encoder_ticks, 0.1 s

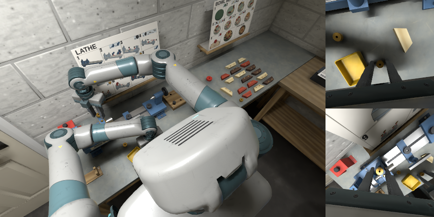R joints 88 4 -90 80 -92 90 -57, 617 81 198, 0 0 -100, -73 -68 0, 38. L joints 70 5 -102 114 66 -86 112, 380 -80 21, 0 0 -100, 0 -100 0, 39. Torso joints 805. Base. Camera 49 83 926, 47 -34 -82, -57 -82 1
3055,2096,1029,2962,1005,3071,1400,38,2847,2102,885,3340,2801,1073,3319,39,805,0,0,2048

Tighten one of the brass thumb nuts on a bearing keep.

3057,2095,1026,2960,1009,3069,989,38,2847,2102,885,3340,2801,1073,3319,39,805,0,0,2048
